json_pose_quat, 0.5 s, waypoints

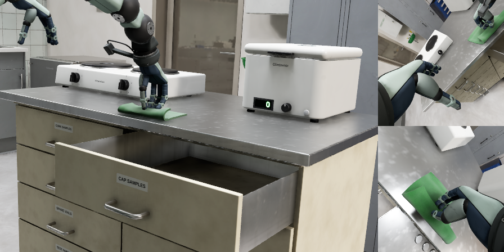R 602 -218 190, -21 -3 -98, 97 10 -21, 14, tips 12 26 104, 17 53 105, 4 53 105, -11 51 102. L 460 35 338, 0 0 -100, -100 0 0, 81, tips 13 10 103, 18 -89 104, 3 -89 105, -11 -90 102. Camera -292 -1030 388, 78 59 -20, 61 -79 5
{"right": {"position": [0.602, -0.218, 0.190], "rotation": [0.067, -0.665, -0.740, 0.080], "gripper": 0.014, "thumb": [0.012, 0.026, 0.104], "index": [0.017, 0.053, 0.105], "middle": [0.004, 0.053, 0.105], "ring": [-0.011, 0.051, 0.102]}, "left": {"position": [0.460, 0.035, 0.338], "rotation": [0.000, 0.707, -0.707, -0.001], "gripper": 0.081, "thumb": [0.013, 0.010, 0.103], "index": [0.018, -0.089, 0.104], "middle": [0.003, -0.089, 0.105], "ring": [-0.011, -0.090, 0.102]}}

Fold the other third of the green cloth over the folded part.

{"right": {"position": [0.632, -0.215, 0.212], "rotation": [0.015, -0.521, -0.853, 0.030], "gripper": 0.025, "thumb": [0.012, 0.019, 0.104], "index": [0.018, 0.060, 0.105], "middle": [0.003, 0.060, 0.105], "ring": [-0.011, 0.061, 0.102]}, "left": {"rotation": [0.000, 0.707, -0.707, -0.002]}}
